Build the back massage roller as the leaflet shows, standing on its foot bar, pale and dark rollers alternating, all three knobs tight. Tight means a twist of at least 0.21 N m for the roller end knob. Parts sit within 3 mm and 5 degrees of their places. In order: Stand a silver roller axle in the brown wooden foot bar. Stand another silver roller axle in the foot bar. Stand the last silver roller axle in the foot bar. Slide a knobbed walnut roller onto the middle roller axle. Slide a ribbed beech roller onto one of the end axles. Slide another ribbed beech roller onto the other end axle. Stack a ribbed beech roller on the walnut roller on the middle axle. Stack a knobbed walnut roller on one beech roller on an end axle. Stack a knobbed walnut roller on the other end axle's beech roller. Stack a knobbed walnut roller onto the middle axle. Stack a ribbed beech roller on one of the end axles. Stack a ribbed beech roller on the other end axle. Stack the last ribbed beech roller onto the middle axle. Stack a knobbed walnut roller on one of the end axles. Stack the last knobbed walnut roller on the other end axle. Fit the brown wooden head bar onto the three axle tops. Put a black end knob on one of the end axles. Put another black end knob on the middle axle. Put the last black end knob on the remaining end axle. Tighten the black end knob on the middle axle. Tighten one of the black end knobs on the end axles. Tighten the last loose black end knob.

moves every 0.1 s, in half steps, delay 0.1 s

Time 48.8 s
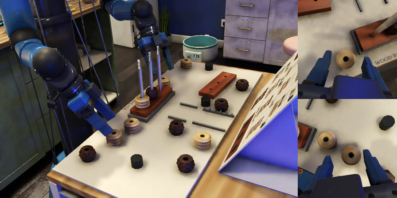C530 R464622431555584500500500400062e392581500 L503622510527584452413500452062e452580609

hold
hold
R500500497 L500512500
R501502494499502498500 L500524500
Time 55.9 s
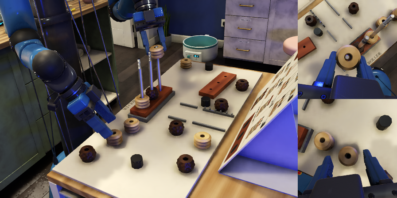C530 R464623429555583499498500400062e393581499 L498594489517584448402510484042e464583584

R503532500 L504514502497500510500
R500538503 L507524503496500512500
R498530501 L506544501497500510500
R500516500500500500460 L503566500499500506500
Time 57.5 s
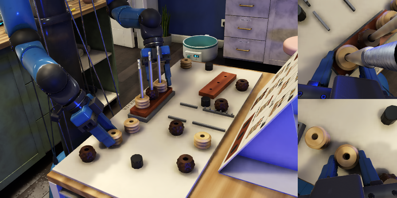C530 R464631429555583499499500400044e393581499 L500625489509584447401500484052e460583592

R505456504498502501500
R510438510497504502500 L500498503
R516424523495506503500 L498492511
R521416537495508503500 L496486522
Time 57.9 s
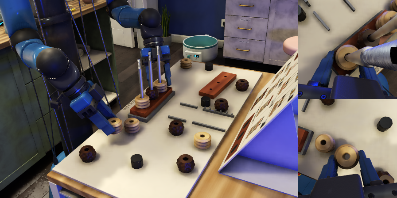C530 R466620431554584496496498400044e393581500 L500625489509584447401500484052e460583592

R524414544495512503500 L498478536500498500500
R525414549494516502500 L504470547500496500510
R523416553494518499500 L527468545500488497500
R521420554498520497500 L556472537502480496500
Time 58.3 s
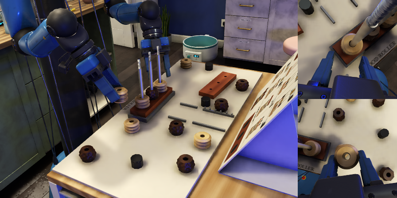C530 R471603439551585488487493401044e393582504 L500620496509584447402500483052e457582597

R525426556500520493500 L585478523504472495500
R529430561501522492500 L606486511504466495500
R536438568505524489500 L614496498503464498500
R545448574508526487500 L613502490502464499500
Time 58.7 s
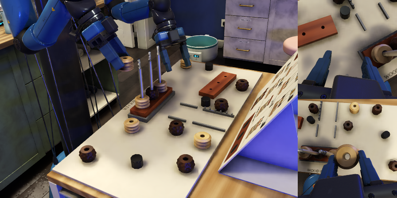C530 R476586452552583478471493405044e393582506 L517615502523584451407504463062e458582594

R550466580511524487500 L613508486499466498500
R548486581512520489500 L610512485497468500500
R542504566509514491500 L607516485497470500500
R532518546507510495500 L603518486498470501500
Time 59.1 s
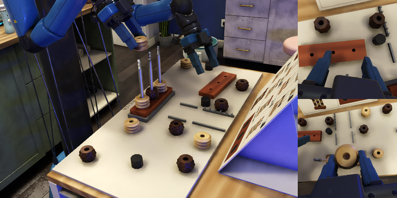C530 R488579471555579473452504412044e396582508 L545617498535584459421503438062e469582581

R519518526506506498500 L601520487497472502500
R508512511 L592522488496476501500
R501508502 L569516493498482501500
R498502501 L545508497500488500500
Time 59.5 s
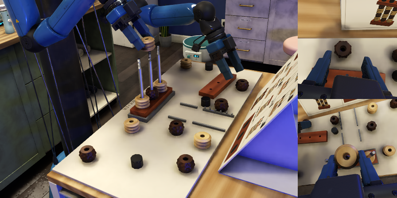C530 R492582476555579474449507414044e397582509 L566622496541584465435500424062e481579571

L520504498
L504500499500498500500
hold
hold
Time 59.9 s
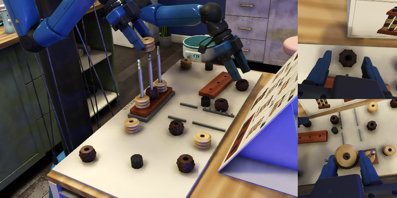C530 R491582476555579474449507414044e396582509 L570623495542584466438500422062e485577568

hold
R503502500
R506506501499500498500
R504506502 L498500501
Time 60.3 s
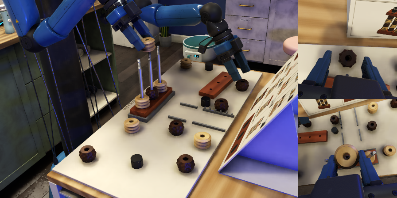C530 R492583476555579474449507414044e396582509 L570623495543584466438500422062e485577568

R503508500
R502508499
R500508500
R497508500
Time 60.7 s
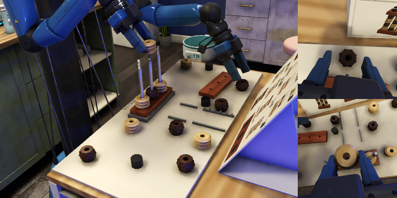C530 R492585476556579473449507414044e395582510 L570623495543584466438500422062e485578568

R496510498
R494510499
R494508499
R494508499
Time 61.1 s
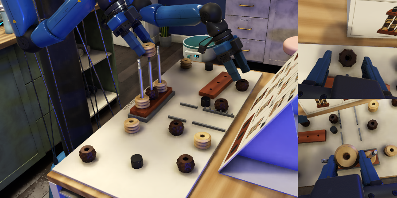C530 R492587476556579473449507414044e394582510 L570623495542584466438500422062e485578568

R497508500
R497508500
R497510500
R497510500
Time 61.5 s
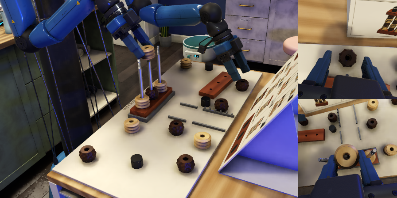C530 R491589476556579473449507414044e392582511 L570623495542584466438500422062e485578568

R494508499
R496508501
R500510500
R500510500
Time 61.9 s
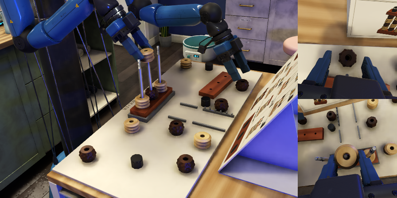C530 R490591476556579473449507414044e390582511 L570623495543584466438500422062e485578568

R498510501
hold
hold
hold
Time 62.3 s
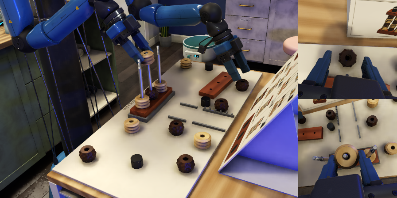C530 R490593476556579473449507414044e389583511 L570623495543584466438500422062e485578568

R502502499500500503500 L499510498
R503508500499500506500 L499522496
R507516503498500511500 L500534493
R507528503496500512500 L500538493
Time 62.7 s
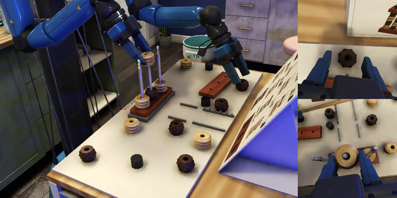C530 R490594476554580473449506414044e390582511 L570625495542584466438500422062e485577567

R504552499497500510500 L499530496
R502570499499500506500 L499514498499500498460
R499576498 L498504501499500498460
R497570500 L497502502500500500460
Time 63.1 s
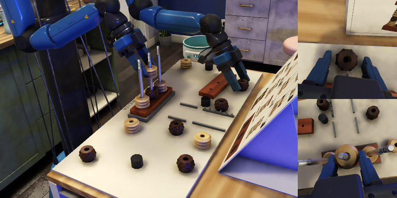C530 R492605476548583472449500414044e391582511 L570632494543584466438500422062e486577567

R498546501
R498524501500500500514 L500500500500500500460
R500510500500500500509 L500500500500500500460
L500500500500500500490
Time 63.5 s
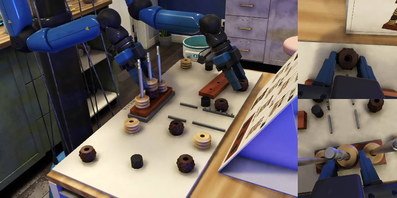C530 R492616476548583472449500414044e388583512 L570632494543584466438500422043e485577567

L500500500500500500490
L500500500500500500490
hold
L500498500
L501488502
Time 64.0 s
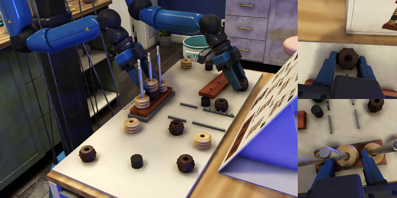C530 R492616476548583472449500414053e388583512 L570632494543584466438500422043e485577567

R498498501 L500474503
R492494506 L490456500500502500500
R481486511 L476442497501506502500
R467478516 L452436495502512503500
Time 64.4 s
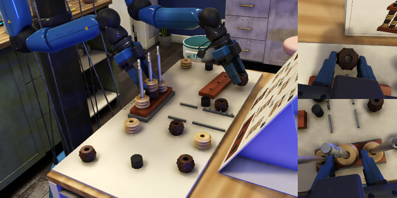C530 R491615476548583472449500414053e387583512 L568625494542584466437500422043e485578568

R456474517498498501510 L430434491502518503500
R450476496500498503500 L418434485500522503500
R448480468501496504500 L411432482498524504500
R453490440502494506500 L412432484496524505500
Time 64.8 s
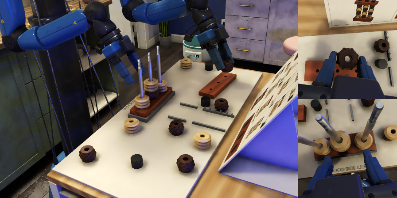C530 R482610478547583472449500414062e380582514 L555612492537585462428500430043e479579570

R456498421502494506500 L417434488495524503500
R457506413501494504500 L415436484495526503500
R459514409501492502500 L408436482493528505500
R461516407500492500500 L406436486493530505500
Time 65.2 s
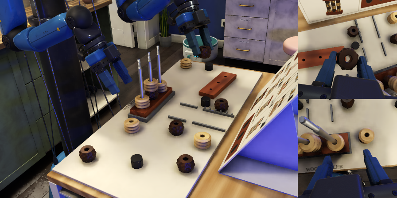C530 R471610460546586476455499411063e379582516 L534595489525584452415495447043e474581573

R464514408500494500500 L407440493495532503500
R462520409500496500500 L401448499496534505500
R461524407499498498500 L397458504498534504500
R459526409498498497500 L411476507500530503500
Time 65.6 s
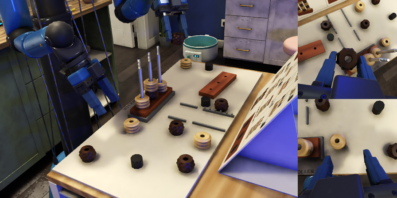C530 R462615439548585479459500409063e385583513 L512583488511582444405491469043e471581574

R456526414 L433494506501524504500
R456526418496500498500 L461502501501514502500
R462526422 L483508497501506502500
R469520443499502498500
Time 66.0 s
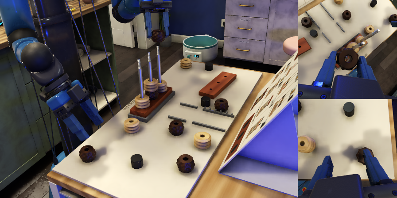C530 R452620420550584478461500408063e389582505 L500581489502583444402491483043e469582577

R477512465
R487504485
hold
R500498500
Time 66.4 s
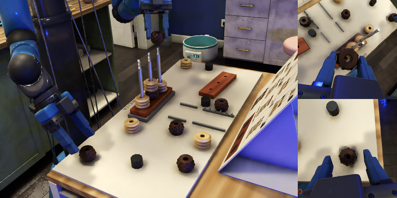C530 R448623413551583478460500408063e390582500 L500582489501583444402490484043e468582577

R500500500
hold
L502504499
L502510499
L500510497
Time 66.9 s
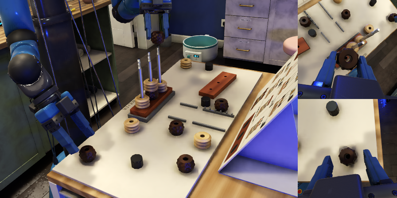C530 R448623413550584478460500408063e390582500 L500582489501583444402490484043e468582577

L500510497502500499500
L500510497
L500510497
L500510500
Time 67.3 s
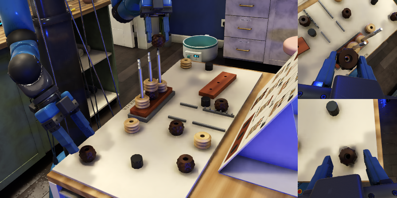C530 R448623413550584478460500408063e390582500 L500585488501583445402490484043e468582577

L501508502
L500508503
L500510503
L501510502
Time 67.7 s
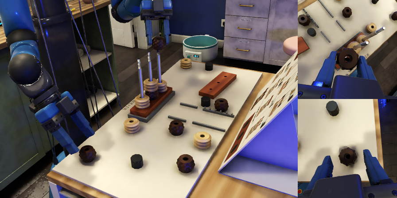C530 R448623413550584478460500408063e390582500 L500587488501583445402490484043e467582579

L501510502
L502512499
L502512499
L501510502
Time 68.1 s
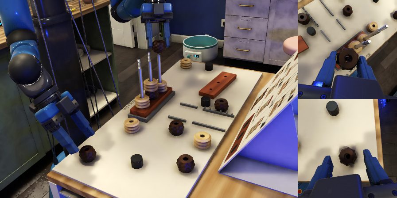C530 R448623413550584478460500408063e390582500 L500589488501583445402490484043e467582580

L501508502
L500508500
L500508500
L501508502
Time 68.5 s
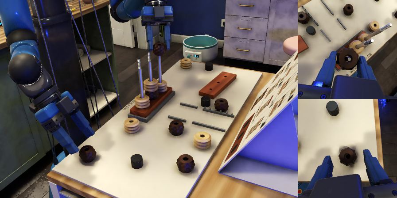C530 R448623413550584478460500408063e390582500 L501591488501583445402490484043e466582581

L501508502
L501504502
hold
hold
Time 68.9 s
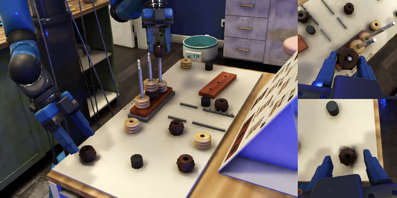C530 R448623413550584478460500408063e390582500 L501593488501583445402490484043e466582582

hold
R501512502 L497502500500500497500
R501526502 L494508499501500494500
R503536500 L493516497502500489500
R504538499 L494524495504500488500
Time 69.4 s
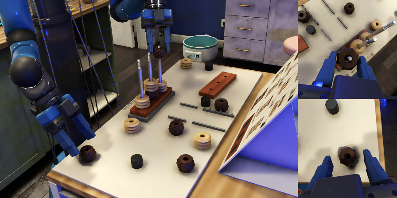C530 R448625413550584478460500408063e390582501 L501594488502584445402492484043e465582583

R504528499 L496546498503500490500
R500516500500500500460 L500568503501500494500
R498506501500500500460 L498576504
R500502500500500500460 L495570503
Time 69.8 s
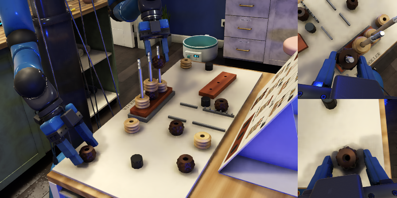C530 R449632413550584478460500408063e390582501 L500604488509584447401500484043e463583587

R500500500 L497548502
L498528501500500500514
R500500500500500500460 L499512498500500500509
R500500500500500500490
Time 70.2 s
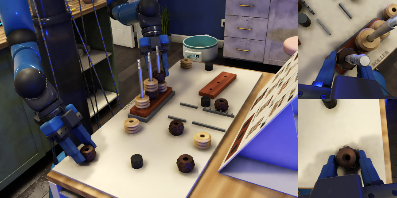C530 R449632413550584478460500408045e390582500 L499615488509584447401500484043e461583591

R500500500500500500490
R500500500500500500490
hold
R500498500
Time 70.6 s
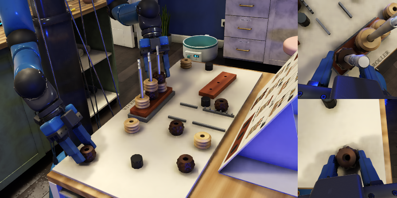C530 R449632413550584478460500408044e390582501 L499616488509584447401500484052e461583591

R500488500
R498474501 L500498503
R505458507500496500500 L498492511
R513444515500492500500 L496486522
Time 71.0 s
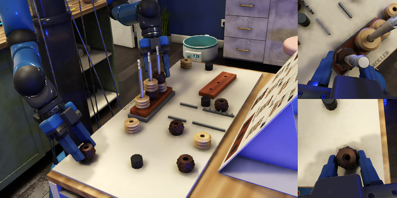C530 R449630413550584478460500408044e390582501 L499616488509584447401500484052e461583591

R526438533502486499500 L494480536
R538436549502480499500 L493474545
R545434559500476497500 L495476538
R548432564500474497500 L497484527
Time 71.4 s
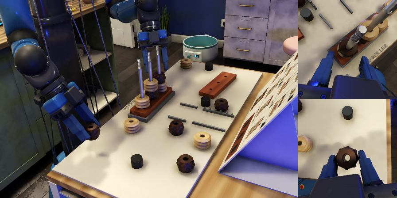C530 R454617420552583483469500405044e390582501 L498612495509584447401500484052e458582596

R547434560499472496500 L498494514
R551432554498470494500
R549430558498470494500
R546430565498472494500
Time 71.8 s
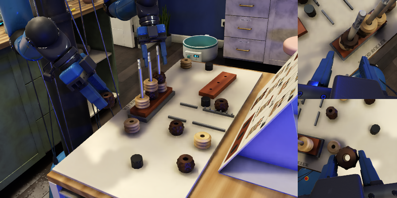C530 R465601433557582494489500401044e392582501 L497610499509584447401500484052e457582599

R546430565498470494500 L500498500
R546434565500468493500
R545444571501468494500
R543458575501470494500
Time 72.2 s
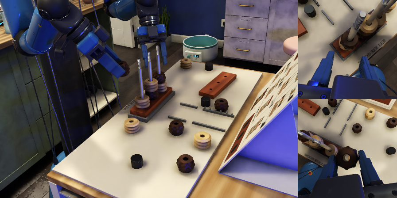C530 R475586448561579506512498401044e397581498 L497610499509584447401500484052e457582599

R536478568502474496500
R527496552503480498500
R516504530502488499500
R505506511 L500500500
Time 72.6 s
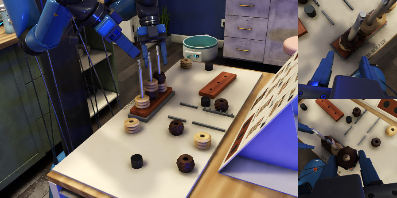C530 R484581462560578518531498405044e401580497 L497610499509584447401500484052e457582599

hold
hold
hold
hold
